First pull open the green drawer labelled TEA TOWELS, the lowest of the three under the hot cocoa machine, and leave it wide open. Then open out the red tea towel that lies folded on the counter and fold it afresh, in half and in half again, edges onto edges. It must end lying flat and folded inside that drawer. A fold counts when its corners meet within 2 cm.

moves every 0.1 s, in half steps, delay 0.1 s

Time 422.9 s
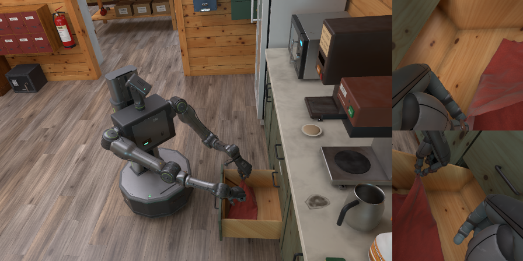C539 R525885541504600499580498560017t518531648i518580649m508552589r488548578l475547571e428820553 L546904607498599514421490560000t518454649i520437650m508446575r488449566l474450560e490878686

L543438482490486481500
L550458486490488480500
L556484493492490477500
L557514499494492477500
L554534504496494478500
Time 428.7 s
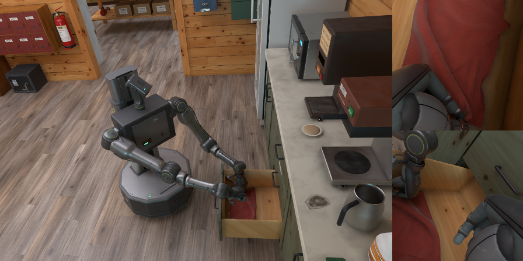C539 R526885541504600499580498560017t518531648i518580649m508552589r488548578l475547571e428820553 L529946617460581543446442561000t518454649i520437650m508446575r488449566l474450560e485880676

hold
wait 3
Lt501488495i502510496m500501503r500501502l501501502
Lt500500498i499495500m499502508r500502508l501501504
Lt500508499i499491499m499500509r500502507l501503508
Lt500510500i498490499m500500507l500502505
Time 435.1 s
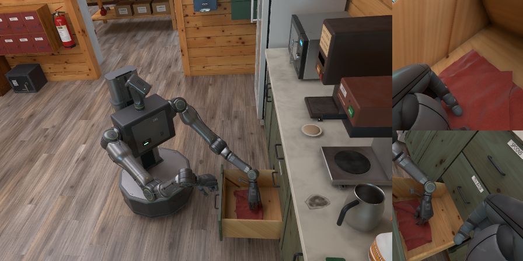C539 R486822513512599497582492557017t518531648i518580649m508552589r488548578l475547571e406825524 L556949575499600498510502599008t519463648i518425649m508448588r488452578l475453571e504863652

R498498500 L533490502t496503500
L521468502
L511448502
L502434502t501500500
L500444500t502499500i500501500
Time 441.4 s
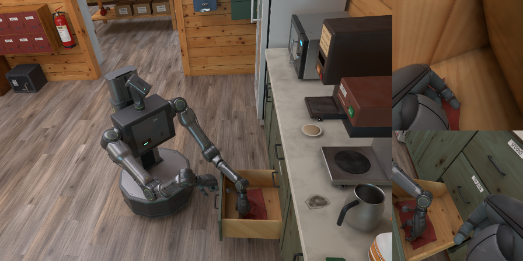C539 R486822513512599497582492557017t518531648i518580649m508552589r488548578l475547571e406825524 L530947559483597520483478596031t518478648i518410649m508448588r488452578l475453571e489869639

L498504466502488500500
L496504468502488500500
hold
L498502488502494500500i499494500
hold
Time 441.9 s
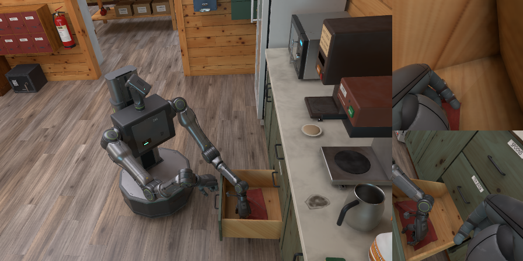C539 R486822513512599497582492557017t518531648i518580649m508552589r488548578l475547571e406825524 L530947553482597519477477595031t518478648i518411649m508448588r488452578l475453571e489867634

hold
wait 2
L498504492502496500500i499495501
L499504484502492500500
L499502474502490498500
L499504472502488498500
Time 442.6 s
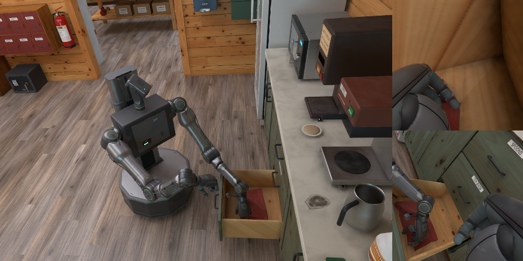C539 R486822513512599497582492557017t518531648i518580649m508552589r488548578l475547571e406825524 L530947552482597519474477594031t518478648i518411649m508448588r488452578l475453571e489866632

L500504469501488496500
L503504471501488496500
L505504473501488496500
L505504475501490496500i500494500
L503504481501492496500
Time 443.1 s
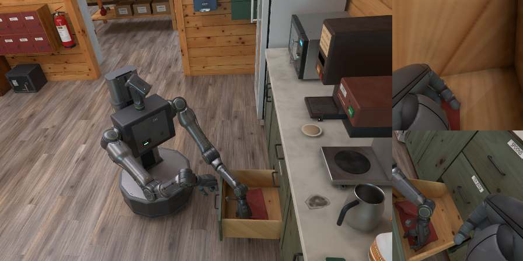C539 R486822513512599497582492557017t518531648i518580649m508552589r488548578l475547571e406825524 L531947546483597517467478592031t518479648i517411649m508448588r488452578l475453571e488863627

Li500493500
hold
hold
hold
hold
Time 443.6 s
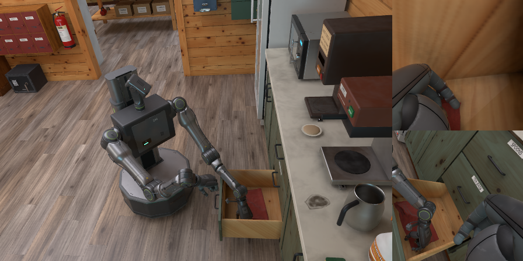C539 R486822513512599497582492557017t518531648i518580649m508552589r488548578l475547571e406825524 L532947543484597517463479591031t518479648i518410649m508448588r488452578l475453571e488862625

hold
hold
Li499495501
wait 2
L498504498502498500500
L498504492
L499504486502496498500
L501502482502496498500i500494501
L503502481501496496500
L506502480501496496500
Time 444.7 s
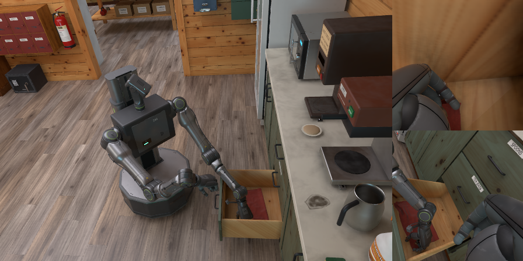C539 R486822513512599497582492557017t518531648i518580649m508552589r488548578l475547571e406825524 L532947541485597516461479590031t518479648i518411649m508448588r488452578l475453571e488859621

L506504487501496496500
hold
hold
Li499494500
hold
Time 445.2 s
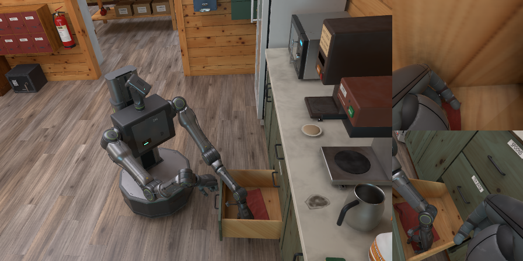C539 R486822513512599497582492557017t518531648i518580649m508552589r488548578l475547571e406825524 L534947538487598516459480589031t518479648i518411649m508448588r488452578l475453571e489856618

hold
L497502505
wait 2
L497496505i499494500
L497486505
L496478509500502500500
L495468515500508500500i500498500
L492462522498512498500i501504500
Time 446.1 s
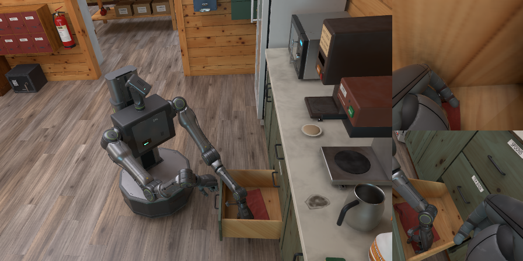C539 R486822512512599497582492557017t518531648i518580649m508552589r488548578l475547571e406825524 L533945539487598516459480589034t518479648i517405649m508448588r488452578l475453571e488859621

L490460531496516499500i501505500
L488464531496518499500
L490466531496518499500i500502500
L492474522498514500500
L495484515
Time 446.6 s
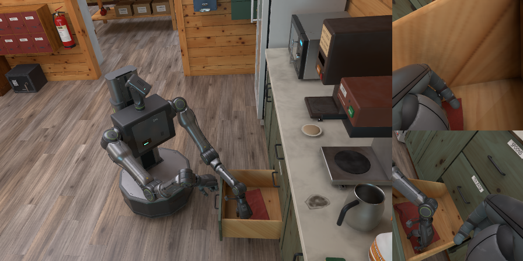C539 R486822513512599497582492557017t518531648i518580649m508552589r488548578l475547571e406825524 L532939544490598515469483593032t518479648i518410649m508448588r488452578l475453571e486867631

hold
hold
hold
hold
L494514489503502506500
L488530480506502509500
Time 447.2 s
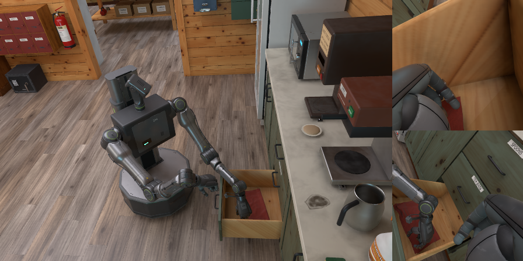C539 R486822513512599497582492557017t518531648i518580649m508552589r488548578l475547571e406825524 L531938545490598515471482594031t518479648i518410649m508448588r488452578l475453571e486867631

L485540476507502513500
L488540480506502511500
L491534487
L495528493
L497520496
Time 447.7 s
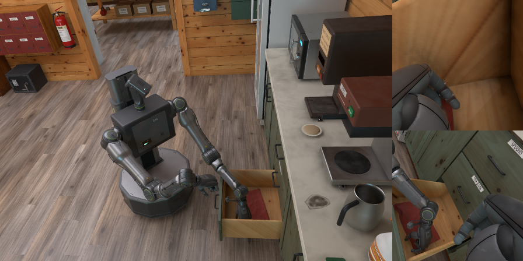C539 R486822513512599497582492557017t518531648i518580649m508552589r488548578l475547571e406825524 L529945541483597519474477594031t518479648i518410649m508448588r488452578l475453571e490858621

L504510499
L529502503498498492500
L552500508497498486500
L552500508
L536498507i499497500
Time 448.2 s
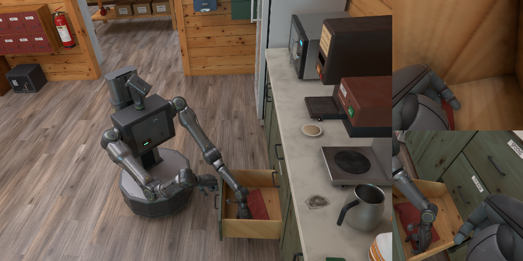C539 R486822513512599497582492557017t518531648i518580649m508552589r488548578l475547571e406825524 L534947541486597518473478594030t518479648i518412649m508448588r488452578l475453571e492854618

L511484506
L497470507i499496500
L486456513
L480450522i500501500
L479454530
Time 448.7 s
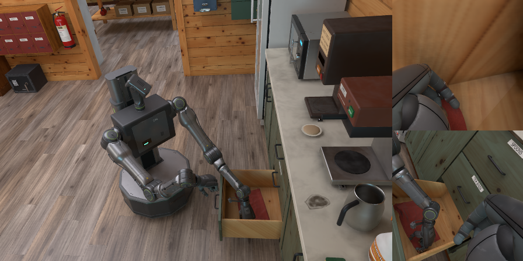C539 R486822513512599497582492557017t518531648i518580649m508552589r488548578l475547571e406825524 L536943542489598518472480594032t518478648i518409649m508448588r488452578l475453571e491859624

L480460532
L486472525502500500500
hold
L495492507
hold
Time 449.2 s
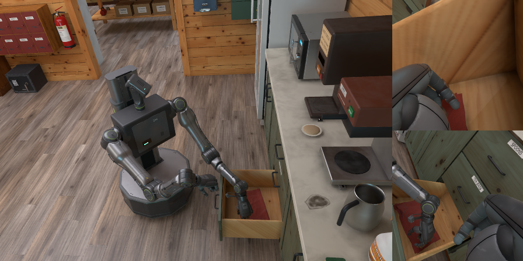C539 R486822513512599497582492557017t518531648i518580649m508552589r488548578l475547571e406825524 L533938546489598518472480594031t518478648i518410649m508448588r488452578l475453571e488865631

hold
hold
L499508486500492500500
L498522470500484500500
L498534456500478500500
L497538454500478500500
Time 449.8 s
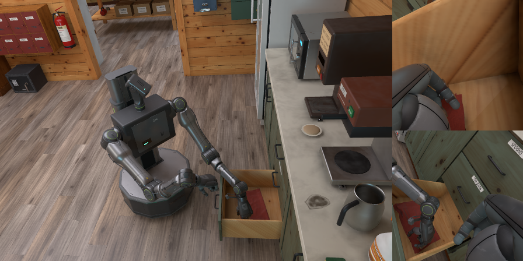C539 R486822513512599497582492557017t518531648i518580649m508552589r488548578l475547571e406825524 L533940543487598518466479592031t518478648i518410649m508448588r488452578l475453571e488863627

L497534464498482498500
L497528476498488498500
L498524490
L499520496498496498500
L498514500
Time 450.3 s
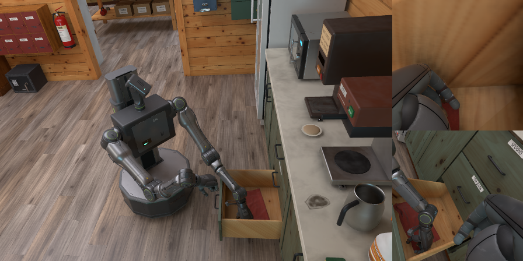C539 R486822513512599497582492557017t518531648i518580649m508552589r488548578l475547571e406825524 L532947538486598516459479589031t518478648i518410649m508448588r488452578l475453571e488857619

L500506500
L503504504
L509502504i500497501
L513502506502502500500
L515502505i499495501
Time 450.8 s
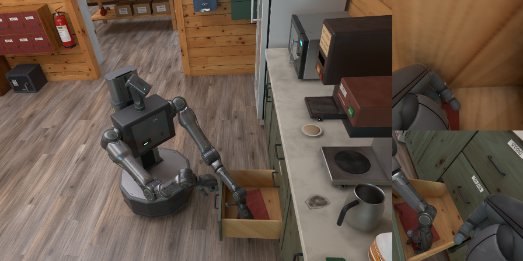C539 R486822513512599497582492557017t518531648i518580649m508552589r488548578l475547571e406825524 L534947538486598515458481589029t518478648i519414649m508448588r488452578l475453571e489856618

L511502506
Li499494501
Li499493501
hold
Li499492500
hold
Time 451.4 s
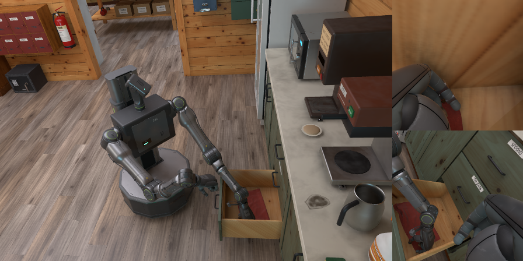C539 R486822513512599497582492557017t518531648i518580649m508552589r488548578l475547571e406825524 L536947538487598515459480589030t518478648i518412649m508448588r488452578l475453571e491853616

L497500507i498492500
L497490507i498492501
L498478511
L500466520502506502500i499494501
L502454534502510500500i500499500
L505444556502518500500i501505499
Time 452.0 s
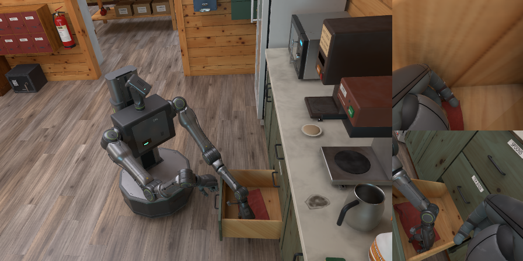C539 R486822512512599497582492557017t518531648i518580649m508552589r488548578l475547571e406825524 L536943540487598516461480590034t518478648i517404650m508448588r488452578l475453571e490858621

L507442578502524500500
L509448602502530500500i501504500
L510458618500532500500
L511472630500534500500
L512482638502534500500i500501500
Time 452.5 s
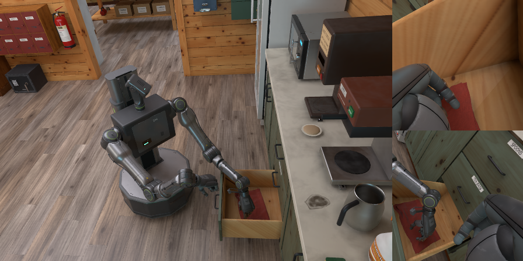C539 R486822513512599497582492557017t518531648i518580649m508552589r488548578l475547571e406825524 L538935558491598518477480595031t518479648i518410649m508448588r488452578l475453571e490869641

L511486642502534498500
L511490642502534498500
L511492641502534498500
L509494635502532500500
L505504621502528500500
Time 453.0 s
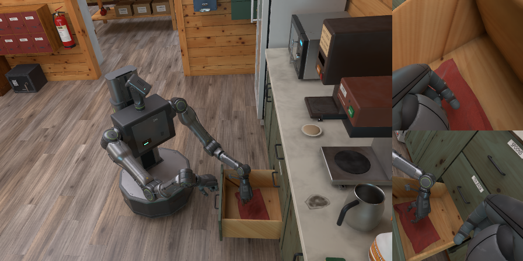C539 R486822513512599497582492557017t518531648i518580649m508552589r488548578l475547571e406825524 L540933584498598520498480598031t518478648i518410649m508448588r488452578l475453571e492875664

L500514606502522500500
L496522584502516500500
L494524566500512502500
L496516542500508502500
L497510525
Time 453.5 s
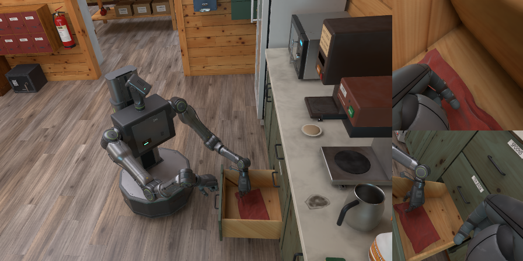C539 R486822513512599497582492557017t518531648i518580649m508552589r488548578l475547571e406825524 L540937601500598521509479597031t518478648i518410649m508448588r488452578l475453571e492876678

hold
hold
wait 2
L490510500
L480522500500500502500
L474532501
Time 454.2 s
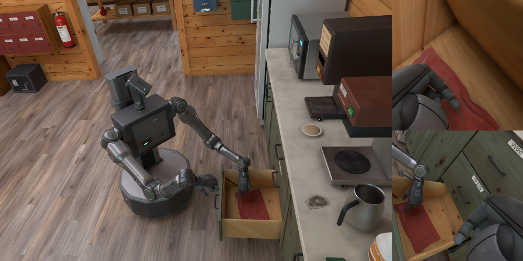C539 R486822513512599497582492557017t518531648i518580649m508552589r488548578l475547571e406825524 L539938602500598521510479597031t518478648i518410649m508448588r488452578l475453571e491877679

L476534501
L482532501
L488530500
L494526501
L496524501
